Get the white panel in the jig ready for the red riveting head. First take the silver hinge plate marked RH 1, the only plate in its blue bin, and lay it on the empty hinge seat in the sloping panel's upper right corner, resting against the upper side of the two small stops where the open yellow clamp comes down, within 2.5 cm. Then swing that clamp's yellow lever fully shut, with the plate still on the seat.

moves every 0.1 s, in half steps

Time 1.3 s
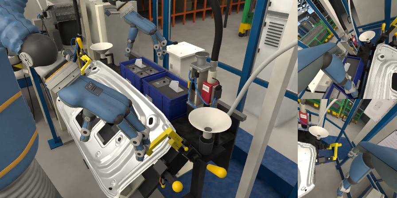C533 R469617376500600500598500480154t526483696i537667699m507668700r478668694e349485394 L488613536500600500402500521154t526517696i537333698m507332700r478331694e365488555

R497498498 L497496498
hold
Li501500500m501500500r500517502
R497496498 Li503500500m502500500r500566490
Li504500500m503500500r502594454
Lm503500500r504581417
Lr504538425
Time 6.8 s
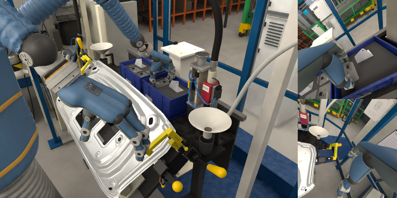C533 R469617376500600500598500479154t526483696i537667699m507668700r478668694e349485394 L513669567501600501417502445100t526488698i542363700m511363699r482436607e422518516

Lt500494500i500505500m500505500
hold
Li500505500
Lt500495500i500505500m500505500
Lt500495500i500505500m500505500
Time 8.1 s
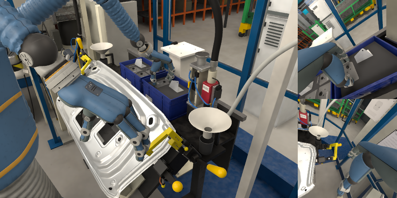C533 R469617376500600500598500479154t526483696i537667699m507668700r478668694e349485394 L513669566501600500417501445082t526478698i542371700m512370699r482436607e422518516

hold
Lt501498500i500501500m499501500
Lt501493500i500504500m499504500r500499496
Lt501488499i500506499m500506499r500500495
Lt501487499i500506500m500506499r500500495
Lt501486499i499507500m500506499r500500495
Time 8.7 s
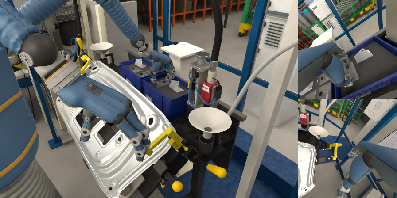C533 R469617376500600500598500479154t526483696i537667699m507668700r478668694e349485394 L513669566501600500417501445080t526477698i542372700m511372699r482435602e422518517

Li499506500r500500495
Lr500499495
Lr500499496
Lr500499496
R506500495501498496500t500508502i500492501m500492500r500492500 L496484499r500499496
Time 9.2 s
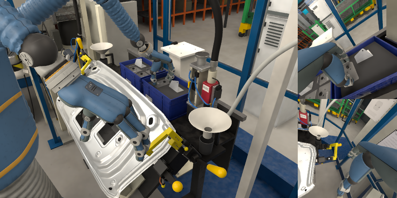C533 R469617376500600500598500479154t526483696i537667699m507668700r478668694e349485394 L513669566501600500417501445080t526477698i542372700m511372699r482434594e422518516

R524504487501494488500t500511502i500488501m500488500r500488500 L494462498
R545510478502490480500t500510501i500487501m500488500r500488500 L493432495t501485498r499498497
R565514467504484471500t500512500i500489500m500488500r500488500 L494408491
R579520461504482466500t500510500i500488500m500488500r500488500e580516304 L493394483501500498500
R591522454506480460500t500511500i500489500m500488500r500488500e590538284 L487390466504500498500
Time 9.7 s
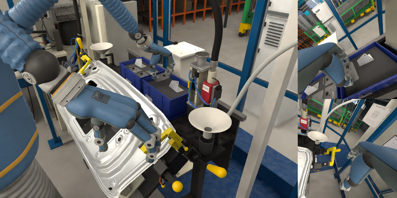C533 R481620372515599501598485488119t527501698i537645700m507647700r478648694e356484374 L513655565503600501417503445079t526477698i542372700m511372699r481432591e416510514

R600526456507478456500t500511500i500489500m500488500r500488500e595566276 L483396441503500495500
R603526458508476454500t500510500i500489500m500488500r500488500 L478416411506500492500
R606528458508476454500t500510500i500489500m500488500r500488500 L472440384507500490500
R605530459509476453500t500509500i500489500m500488500r500488500 L467464366510500490500
R604536464509476453500t500509500i500489500m500489500r500489500 L467480356510500490500
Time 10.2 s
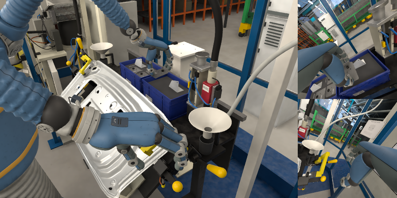C533 R503625365541591509591458504086t527517698i537628700m507629700r478629694e372498332 L509641546510599506418512445079t526477698i542372700m511372699r481432591e408500493

R603544473509476453500t500509500i500495500m500495500r500495500 L467488354510500490500
R602552481509478453500t500499500i500499500m500499500r500497500 L466492351508502489500
R598560493509478453500t500507499i500495499m500497499 L465492352508502489500
R586564503508480454500t500503500i500498500m500498500 L466494361508502489500
R566556507507484463500t500505500m500498500r500499500 L473496385506500492500
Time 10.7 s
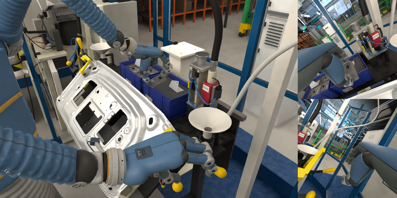C533 R525636363563575520574434515072t527525698i537622700m507623699r478624694e385532305 L504639518520597513419524446079t526477698i542372700m511372699r481432591e399503457

R547546509506488470500t500506500i500498500m500498500 L479498412505500493500e468534406
R536536515506490477500t500501500i500501500m500499500 L484498432502500497500e481512457
R531532519504492481500t500501500i500501500 L486498444502502497500e487496491
R532534520503492482500m500501500 L486498444502502497500e490490503
R538544527502492480500 L485500428503502495500e489488505
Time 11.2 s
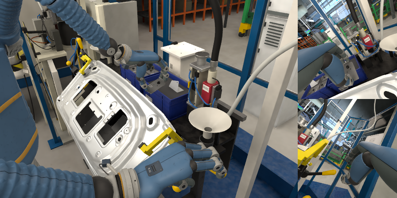C533 R533643366571565527563424518070t527527698i537623700m507623699r478624694e392553301 L501639504525595517421530447079t526477698i542372700m511372699r481432591e391505444

R546558532505490476500 L480502407503502492500e487488501
R547564538504488473500 L475510387507500490500e491496496
R541562539505490476500 L472518374509500487500e499506492
R528546530503492482500 L468530369510500485500e515518493
R514524522 L468542369510502485500e539530501
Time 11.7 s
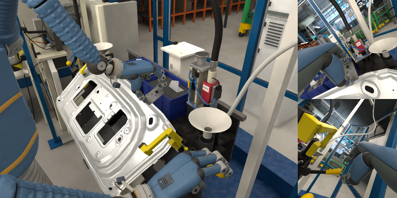C533 R542654372577554534550416521070t527527698i537623700m507623699r478624694e399575308 L498642482534591523425542449079t526477698i542372700m511372699r481432591e387503442

L470552373510502483500e564544511
L475562377510502483500e584562516
L478568382510502483500e600582517
L481576386510504483500e609600516
L484580395510504483500e610618514
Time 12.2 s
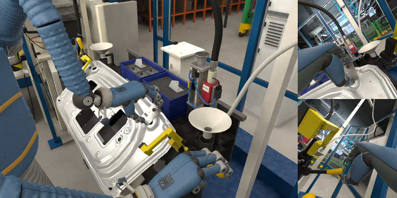C533 R543655373578553534549415521070t527527698i537623700m507623699r478624694e400577310 L494653458546583532431556454079t526477698i542372700m511372699r481432591e400515442

L488584406508504481500e605634508
L498586427506502485500e600640515
L509586453504502488500e599636533
L518580481e593622552
L523570502498504496500e582604561
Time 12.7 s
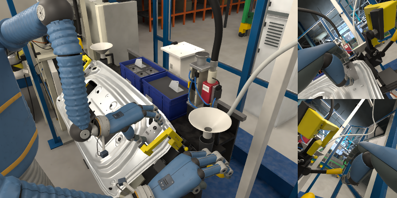C533 R543655373578553533549415521070t527527698i537623700m507623699r478624694e400577310 L494668446553576537436564458079t526477698i542372700m511372699r481432591e418539445

L520550509e563576557
L513528509
L504512505
hold
hold
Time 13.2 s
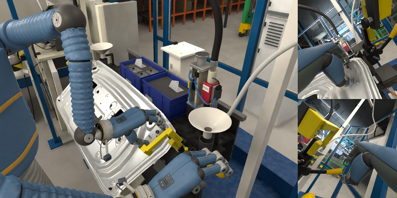C533 R543655373578553534549415521070t527527698i537623700m507623699r478624694e400577310 L497675447554576536436565458079t526477698i542372700m511372699r481432591e425547452

hold
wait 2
R497494505 L499498504
R495492507 L499498504
hold
L499498504
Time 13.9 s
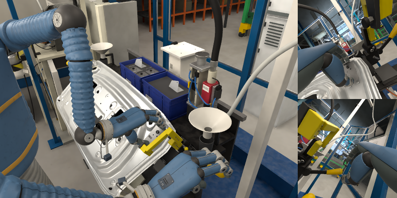C533 R543654374578553534549415521070t527527698i537623700m507623699r478624694e400577310 L497675448554577535436564458079t526477698i542372700m511372699r481432591e425548452

hold
hold
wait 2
L498500503e510518510
L498502503498498499500e517528517
L498506503498496499500e521530525
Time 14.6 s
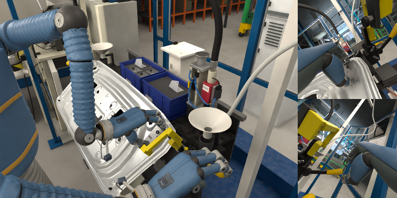C533 R543654374578553534549415521070t527527698i537623700m507623699r478624694e400577310 L497676448554577535436564458079t526477698i542372700m511372699r481432591e426548453

L499506504497496498500e523534526
L501508506
L503508507
L504508508
L504508508
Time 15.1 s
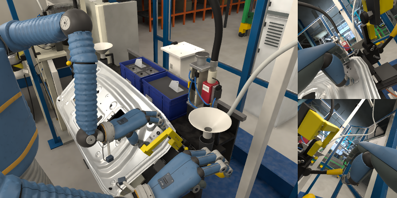C533 R543654374578553534549415521070t527527698i537623700m507623699r478624694e400577310 L498678448554576535438564456079t526477698i542372700m511372699r481432591e429552457

L503508507
L498496503
hold
hold
L499496502
